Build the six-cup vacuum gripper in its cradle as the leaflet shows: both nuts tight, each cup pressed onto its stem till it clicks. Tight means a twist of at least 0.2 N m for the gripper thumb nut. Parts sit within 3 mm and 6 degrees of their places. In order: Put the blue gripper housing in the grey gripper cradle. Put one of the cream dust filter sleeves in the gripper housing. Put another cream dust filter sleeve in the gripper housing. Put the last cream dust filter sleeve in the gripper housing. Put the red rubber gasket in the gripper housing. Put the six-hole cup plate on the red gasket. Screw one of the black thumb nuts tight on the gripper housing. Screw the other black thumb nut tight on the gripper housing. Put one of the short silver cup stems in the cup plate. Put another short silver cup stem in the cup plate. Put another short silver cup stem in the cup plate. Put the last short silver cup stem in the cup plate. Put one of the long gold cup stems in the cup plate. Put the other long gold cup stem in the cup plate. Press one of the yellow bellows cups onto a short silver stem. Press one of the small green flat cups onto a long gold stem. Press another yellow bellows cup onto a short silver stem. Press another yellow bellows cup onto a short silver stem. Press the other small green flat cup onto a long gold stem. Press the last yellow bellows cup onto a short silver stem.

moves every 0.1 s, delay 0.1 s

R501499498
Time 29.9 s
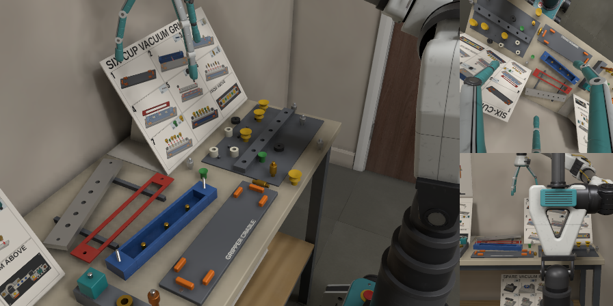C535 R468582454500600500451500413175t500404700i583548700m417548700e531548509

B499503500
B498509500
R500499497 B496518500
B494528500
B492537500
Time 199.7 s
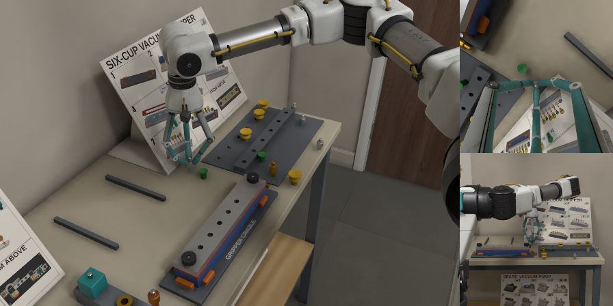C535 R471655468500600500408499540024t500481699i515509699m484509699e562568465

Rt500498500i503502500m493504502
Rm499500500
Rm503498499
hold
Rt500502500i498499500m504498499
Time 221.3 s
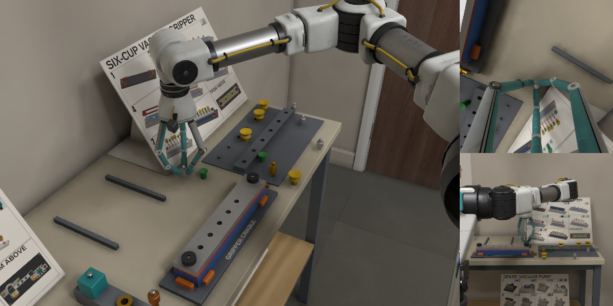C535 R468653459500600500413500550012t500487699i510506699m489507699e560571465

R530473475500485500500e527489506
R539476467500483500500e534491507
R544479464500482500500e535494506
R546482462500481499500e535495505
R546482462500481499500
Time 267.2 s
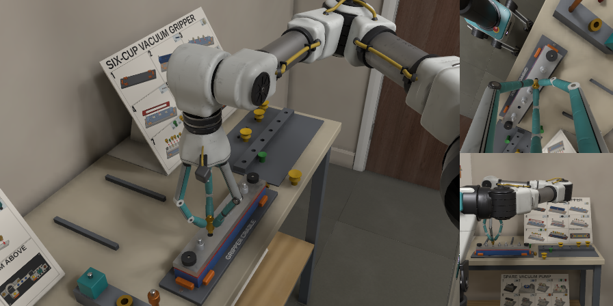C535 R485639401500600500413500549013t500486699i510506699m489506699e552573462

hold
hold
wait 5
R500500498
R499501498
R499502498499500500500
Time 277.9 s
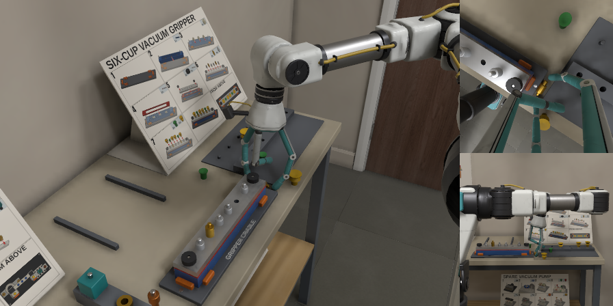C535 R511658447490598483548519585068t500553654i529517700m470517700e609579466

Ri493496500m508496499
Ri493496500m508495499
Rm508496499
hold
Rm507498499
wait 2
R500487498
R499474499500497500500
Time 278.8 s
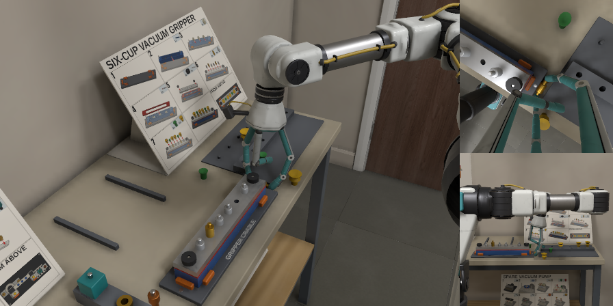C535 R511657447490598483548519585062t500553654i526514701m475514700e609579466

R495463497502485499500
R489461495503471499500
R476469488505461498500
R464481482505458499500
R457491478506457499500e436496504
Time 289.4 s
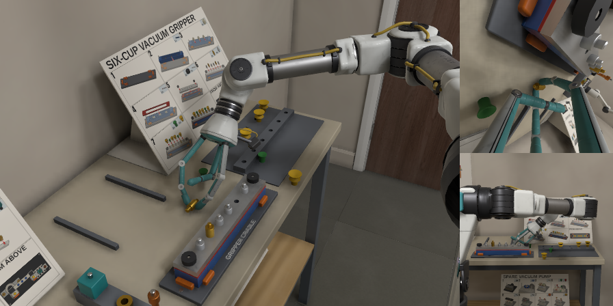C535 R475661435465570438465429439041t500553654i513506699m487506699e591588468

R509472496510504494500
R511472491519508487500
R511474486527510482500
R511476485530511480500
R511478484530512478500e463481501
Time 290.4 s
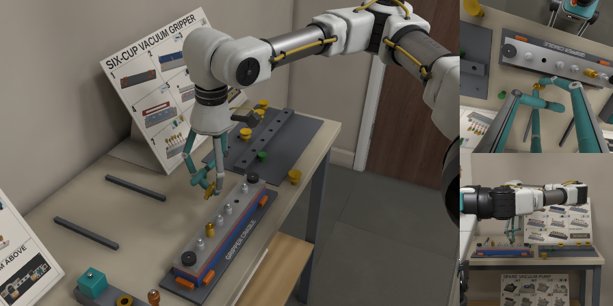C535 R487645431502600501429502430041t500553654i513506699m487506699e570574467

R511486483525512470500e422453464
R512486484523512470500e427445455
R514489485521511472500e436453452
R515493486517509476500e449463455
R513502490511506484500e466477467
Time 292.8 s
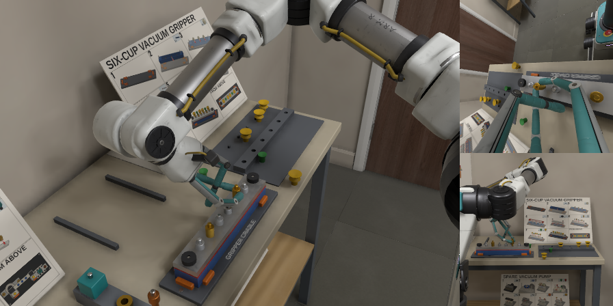C535 R498641424560573534438569461041t500553654i513506699m487506699e526548442

R500503499
R501505499
R501505499
R501504499
hold
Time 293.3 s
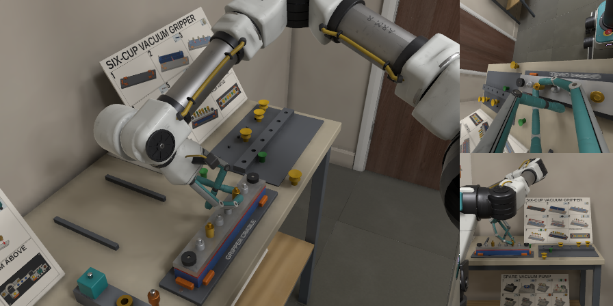C535 R498643424560573534438568461041t500553654i513506699m487506699e526550442

hold
R500499498
hold
hold
Ri505503500m495503500
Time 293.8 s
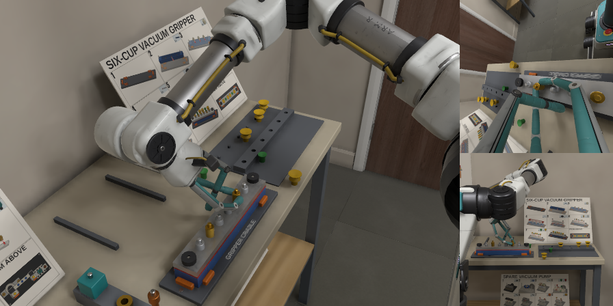C535 R498644424560573534438568461041t500553654i513506699m487506699e526550442

Ri504502499m496502499
Ri504502499m496502499
Ri505503500m495503500
Ri503503501m497503501
hold
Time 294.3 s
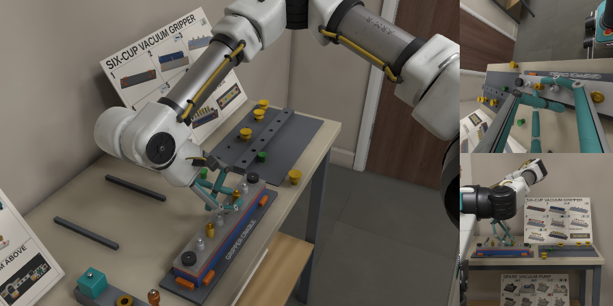C535 R498644424560573534438568461049t500553654i518508698m482508698e526550442

Ri500501501m500501501
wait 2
R499490498
R497482496
R495474496498500503500e506471492
R496472496496500507500e514468497
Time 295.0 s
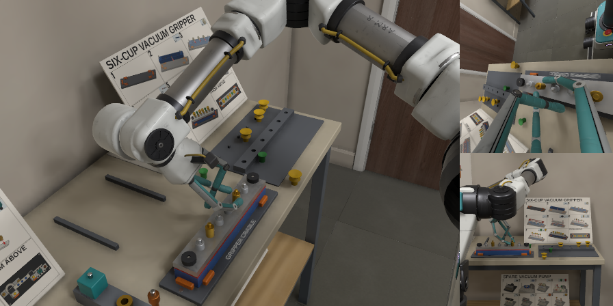C535 R498641424560573533438568461052t500553654i519511699m481511699e526549442

R498471497494500512500e527471508
R501473498492500514500e536481518
R502475500491500515500
R502477500491500515500
R501483500494501510500
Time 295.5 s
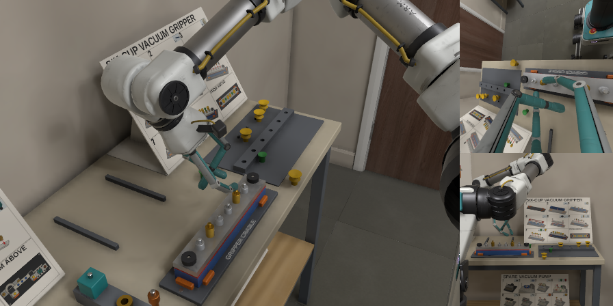C535 R496630422546585526428553455052t500553654i519511699m481511699e538536445

R501491499
hold
R499499498500500500500
hold
R502499500500501501500t500473526i494497500m506497500
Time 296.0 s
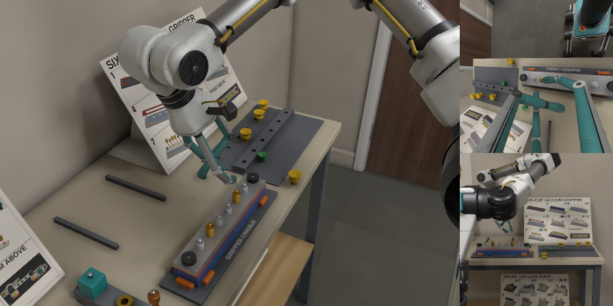C535 R496627422539590521424544453052t500553654i519511699m481511699e545535449

R509501506499508502500t500429544i499500500m501500500
R518503515498516504500t500433537i505503500m495503500
R528505524498527507500t500452517i508505500m492505500
R536508530498535510500t500481504e566514530
R540510532498540512500e578518529
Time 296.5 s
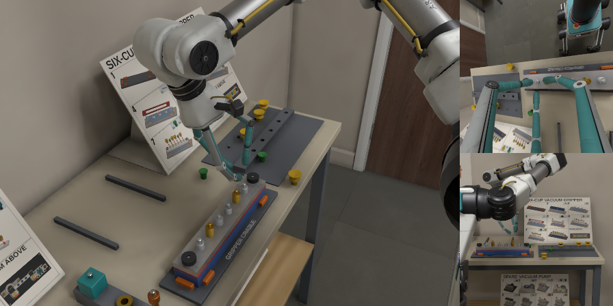C535 R501628426537592513415540466033t500481698i522512699m478512699e554537454

R541510532499541512500
R540511530501541512500e583536521
R540511530503542511500e584548516
R540512529504542511500e584551508
R539514528506542510500e579556501
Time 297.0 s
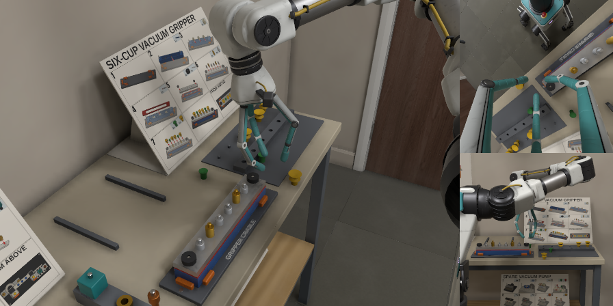C535 R519635441519598493407520532042t500473700i524514699m476514699e599554465

R536520525507541509500e571557495
R532526521508540508500
R522528513508535506500
R512527505507527505500
R504519501505516503500
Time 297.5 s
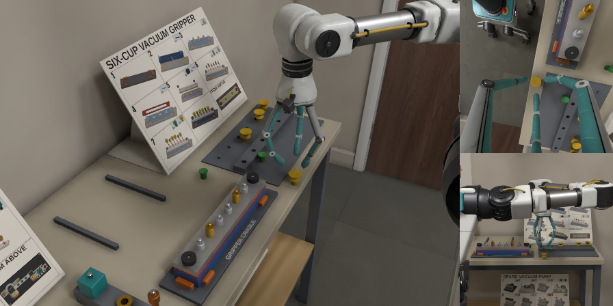C535 R532645451502600497441503580043t500473700i524514699m476514699e623574462

R501511499
R500504499501502500500
hold
hold
hold
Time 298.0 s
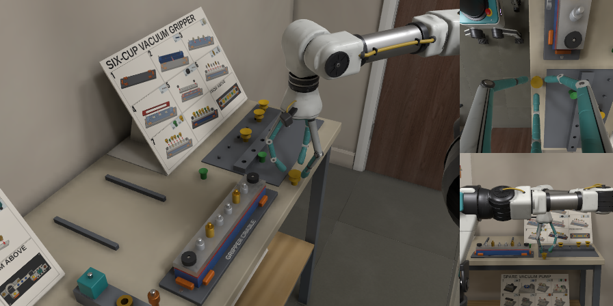C535 R532650452500600500449500586043t500473700i524514699m476514699e623575461

R500505499
R499512499
R499514499
R500512499
hold
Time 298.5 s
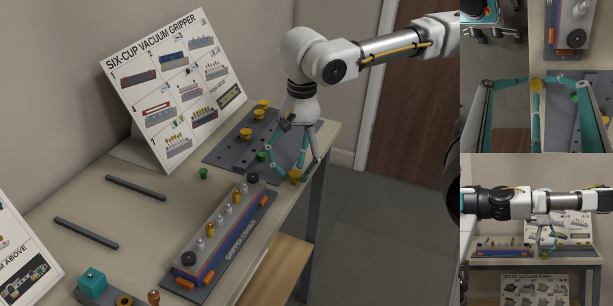C535 R532654452500600500449500586043t500473700i524514699m476514699e623575461

R501502498
hold
hold
R500499499
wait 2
Rt500505500i496498500m504498500
hold
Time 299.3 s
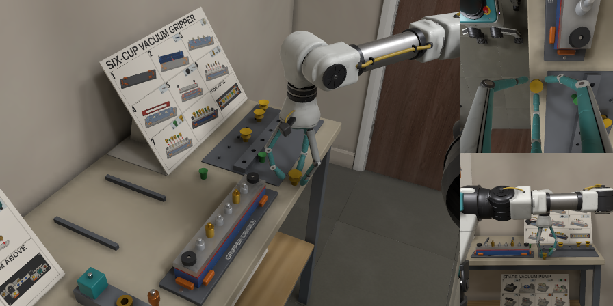C535 R532655452500600500449500586042t500473700i524514699m476514699e623576461

Rt500506500i496498500m504498500
Rt500505500i496497500m504497500
Rt500505500i496497500m504497500
Rt500505500i496498500m504497500
Rt500501500i496498500m501500500
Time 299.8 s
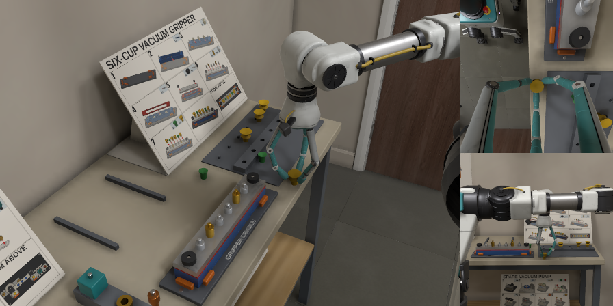C535 R532655452500600500449500586027t500482700i518510700m482510700e623576461

Rt500504498i495497498m505497498
Rt500508497i491494496m511494496
Rt500512496i487492495m515491495
R500492498m514492495
R500482498
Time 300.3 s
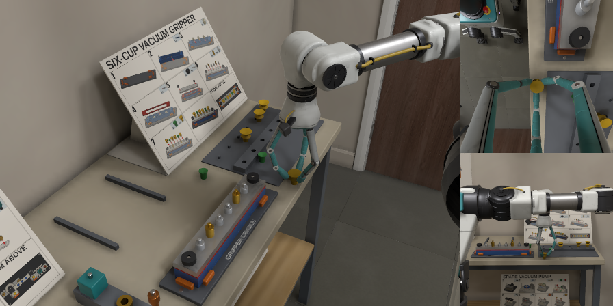C535 R532655452500600500449500586024t500483699i516510699m483509699e623576461

R496468494
R490458487
R480457475
R470466464
R463477455
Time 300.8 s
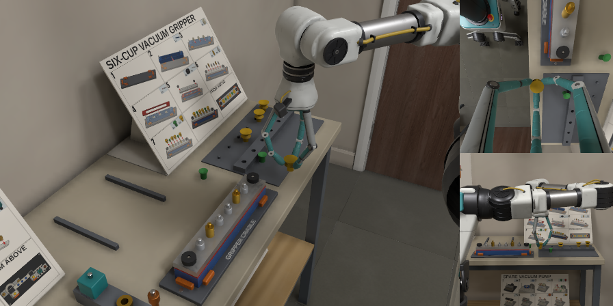C535 R526639445500600501449500586024t500483699i516510699m483510699e615568464

R459486451
R458491449e441466504
R458492449e441467500
R459492449e439470495
R459492449e439473491
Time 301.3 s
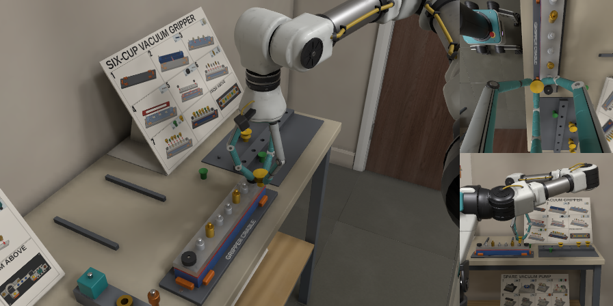C535 R507635423501600501449500586024t500483699i516510699m483510699e586552465

R458493450e438477487
R458493450e440480484
R459493450e443482481
R460495451
R466500458
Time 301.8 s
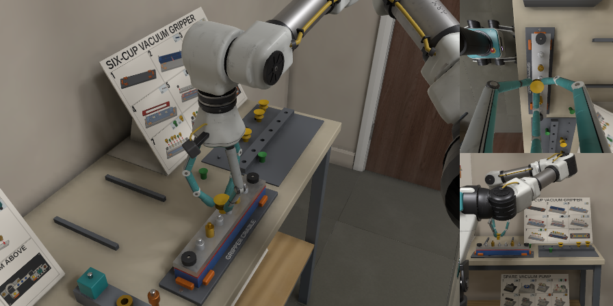C535 R488632401501600501449500586024t500483699i516510699m483510699e557542457

R475506469
R486509481
R494507491
R499504497
R501502499
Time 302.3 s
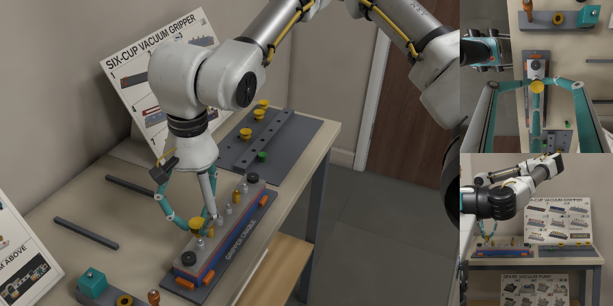C535 R481635393501600500449500586024t500483699i516509699m483510699e547542453

R501501499
hold
hold
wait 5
R501500498500501501500
R502501498500501503500
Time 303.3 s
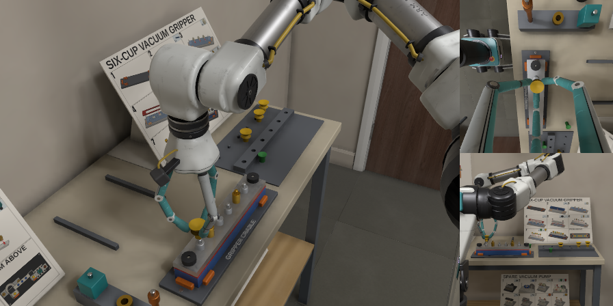C535 R481636393500600500449500586024t500483699i516509699m483510699e547542453

R502502498500500504500
R502502498
R501502498
R500503498
R500504499
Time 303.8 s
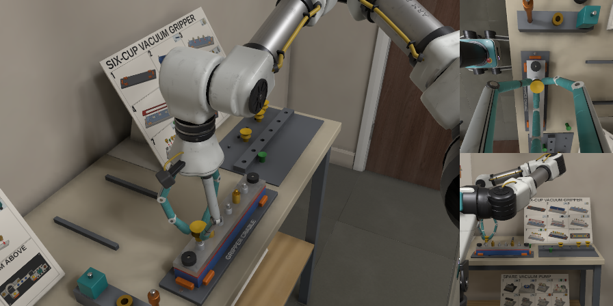C535 R481638393497600500449498586024t500483699i516509699m483510699e548543454

R500505499
R500505499t500509497i486492495m514492495
R500504498
R501503498
hold
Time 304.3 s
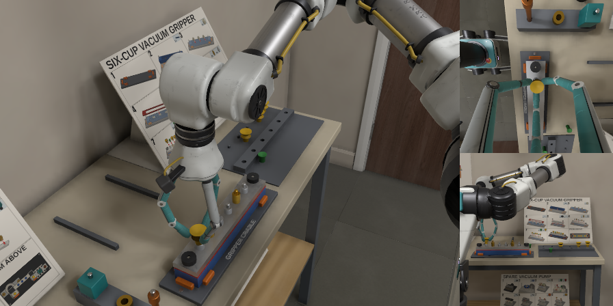C535 R481640393496600500449498586024t500483699i516509699m484509699e548544454

hold
hold
R500499499
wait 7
Rt500507499i491495497m510495497
Rt500502499i497498499m503498499
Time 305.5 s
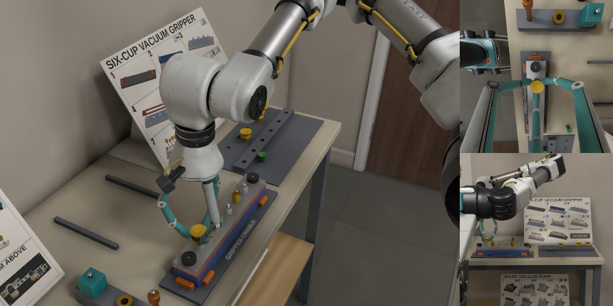C535 R481640393497600500449498586024t500483699i516509699m484509699e547544454

Rt500499500i501500500m499500500
Rt500499500i501501500m499501500
Rt500498500i502501500m499501500
Rt500498500i502501500m498501500
Rt500493500i505503500m495503500
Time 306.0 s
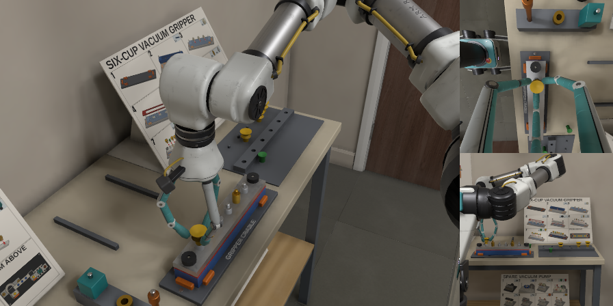C535 R481640393497600500449498586029t500481699i518510699m482510699e547544454

hold
Rt500495500
hold
R501496499
R501488499
R500480504
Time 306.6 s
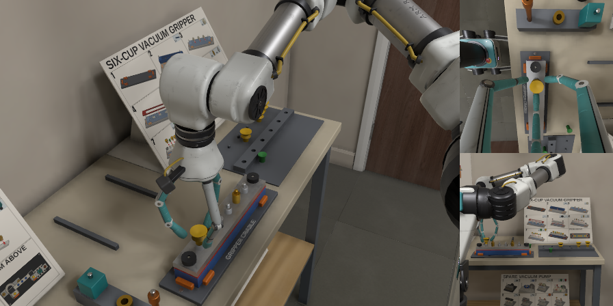C535 R481639393497600500449498586041t500473699i523513699m477513699e548544454

R499476519
R499480536
R499493550500500499500
R499506556e528514515
R499515558501500498500
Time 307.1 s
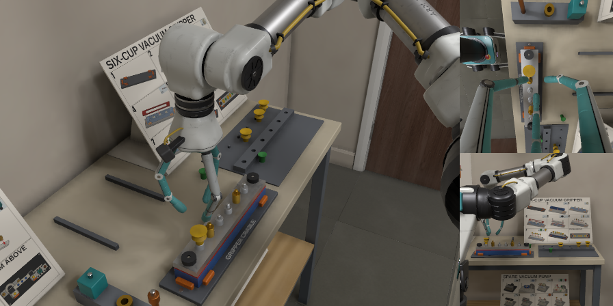C535 R481633407497600500449499586041t500473699i523513699m477513699e558545459

R498518558
R498518559
R498519559
R499519559501500499500e516516508
R499518558e512513506
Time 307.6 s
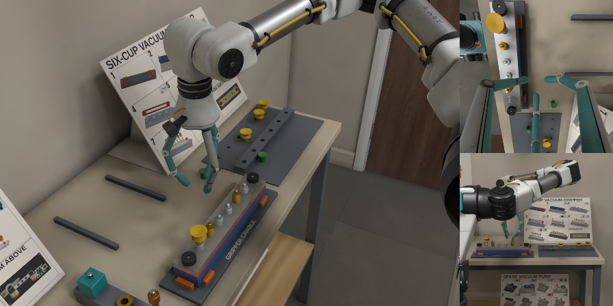C535 R480640431498600500449500586041t500473699i523513699m477513699e566552463

R498518557e509511505
R498518552
R499517541
R500514528501500500500
R500510514
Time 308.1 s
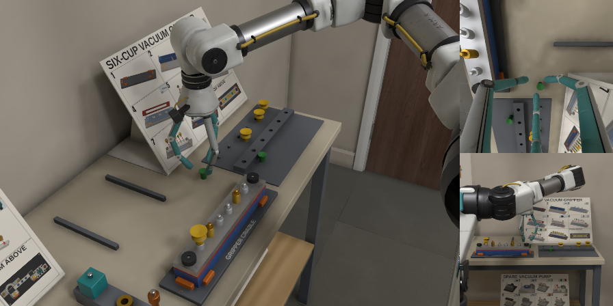C535 R479649455500600500449500586041t500473699i523513699m477513699e570558465

R500506505
hold
hold
hold
R500507498t500502500i498499500m502499500
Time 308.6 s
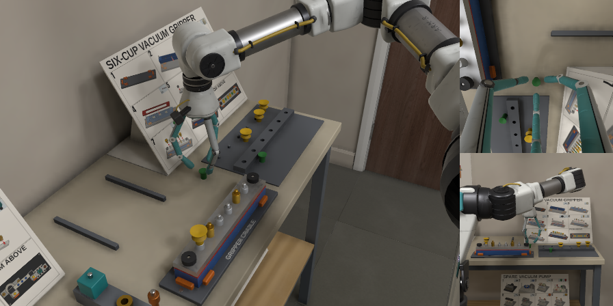C535 R479652460500600500449500586041t500473699i523513699m477513699e570559465

R499514498i497498500m503498500
R499516498t500506499i492495498m509495498
R499513499t500499500i501500500m500501500
Rt500504499i496498499m504498499
Rt500499501i502502502m497502502
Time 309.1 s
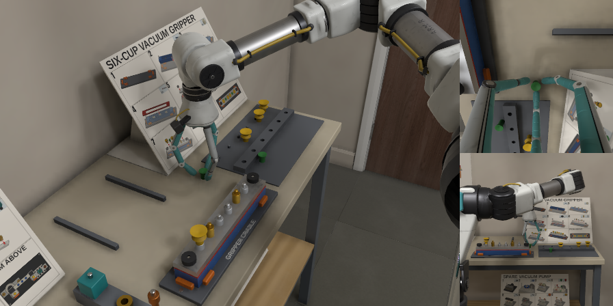C535 R479658459500600500449500586032t500476699i519511698m482511698e568562466

Ri501501501m499500501
R501499498
Rm499500500
Rt500503500i497498500m503498500
Rt500505500i496498500m505497500
Rt500505500i496498500
Rt500505500i496498500m505497500
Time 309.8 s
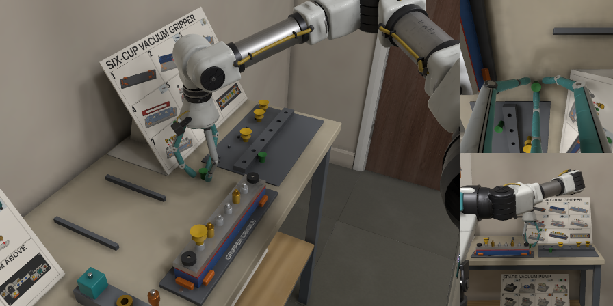C535 R479659459500600500449500586026t500480700i517510699m484509700e568562466

Rt500505500i496497500m505498500
Rt500505500i496497500m505497500
Rt500505500i496497500m505497500
Rt500505500i496498500m505497500
R500497498t500502499i498499499m502499499
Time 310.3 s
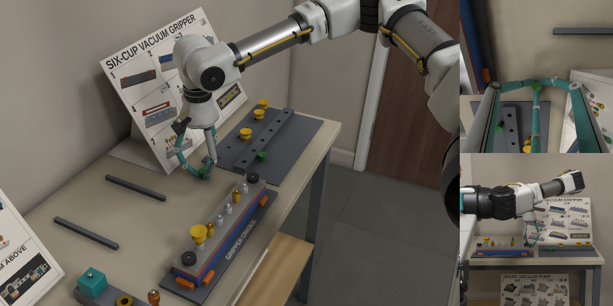C535 R479659459500600500449500586014t500487700i513507700m489506700e568562466

R501490493t500505498i493496497m507496497
R502481486t500509496i488493495m513492494
R504475471t500511496i486492494m515491493e500489498
R505473456500500499500e498485497
R505474445i487492495e495484497
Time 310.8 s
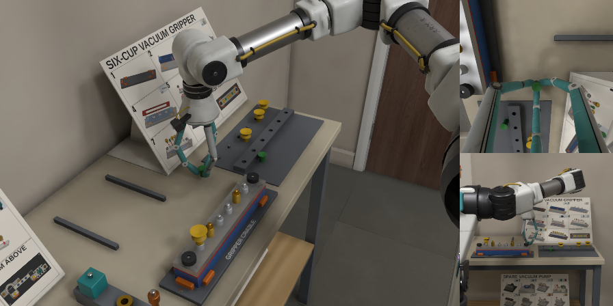C535 R480652453500600500449499586010t500489699i511506699m491505699e569558465

R506475441m513492494e493486495
R507476440e493485495
R507477439e489486494
R507477439e485485492
R507478439e485482491
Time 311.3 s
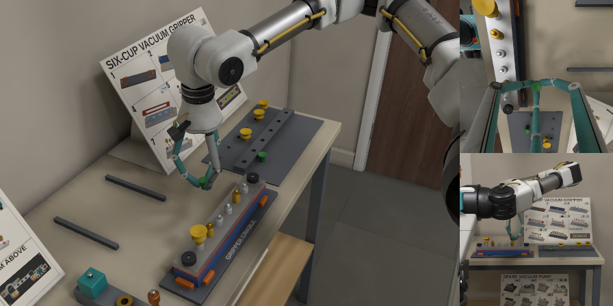C535 R482642427500600501449499586010t500489699i511506699m491505699e564551462

R507478441
R507481443
R506491455
R504501468
R502505483
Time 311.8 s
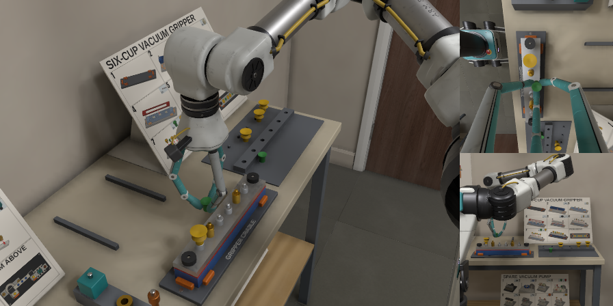C535 R485635403500600501449499586010t500489699i511506699m491505699e555544457

R501504492
R501502497
R501501499
hold
hold
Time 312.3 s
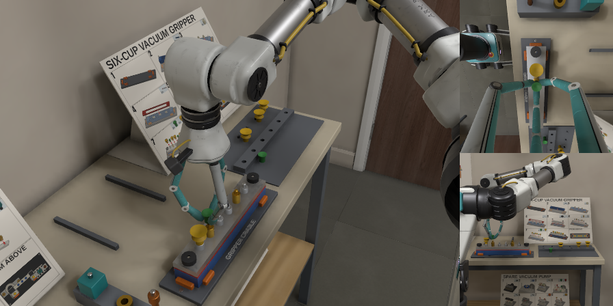C535 R485637401500600500449500586010t500489699i511506699m491505699e554545457

hold
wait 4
R501501499500500502500
R502502499501500505500
R503503499501500505500
R502502499
